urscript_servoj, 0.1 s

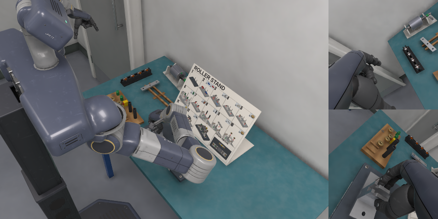R joints 38 63 -107 90 89 -43 -44, 400 -6 93, 0 3 -100, 1 100 3, 19, tips 14 29 124, 23 63 126, 6 64 125, -10 42 56, -22 42 51. L joints 102 74 -57 96 84 -88 -13, 362 519 367, 0 0 -100, -100 0 0, 72, tips 15 12 123, 15 -105 124, 6 -43 76, -10 -40 66, -22 -39 60. Torso joints 735. Base. Camera -109 -733 1130, 42 56 -71, 79 -61 0
servoj([0.6574, 1.1018, -1.8645, 1.5753, 1.5460, -0.7524, -0.7626]) # right
rq_move(204) # right
set_thumb([0.014, 0.029, 0.124]) # right
set_index([0.023, 0.063, 0.126]) # right
set_middle([0.006, 0.064, 0.125]) # right
set_ring([-0.010, 0.042, 0.056]) # right
set_little([-0.022, 0.042, 0.051]) # right
servoj([1.7870, 1.2966, -0.9881, 1.6816, 1.4712, -1.5283, -0.2222]) # left
rq_move(65) # left
set_thumb([0.015, 0.012, 0.123]) # left
set_index([0.015, -0.105, 0.124]) # left
set_middle([0.006, -0.043, 0.076]) # left
set_ring([-0.010, -0.040, 0.066]) # left
set_little([-0.022, -0.039, 0.060]) # left
set_torso([0.735])
set_base([0.000, 0.000, 0.0000])

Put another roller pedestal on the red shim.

servoj([0.6594, 1.0983, -1.8664, 1.5728, 1.5451, -0.7513, -0.7669]) # right
rq_move(243) # right
set_thumb([0.016, 0.041, 0.120]) # right
set_index([0.023, 0.055, 0.123]) # right
set_middle([0.006, 0.057, 0.123]) # right
set_little([-0.021, 0.042, 0.051]) # right
rq_move(99) # left
set_thumb([0.015, 0.000, 0.124]) # left
set_index([0.015, -0.097, 0.125]) # left
set_middle([0.006, -0.043, 0.075]) # left
set_ring([-0.010, -0.040, 0.065]) # left
set_little([-0.021, -0.039, 0.059]) # left
set_base([0.000, 0.000, 0.0001])
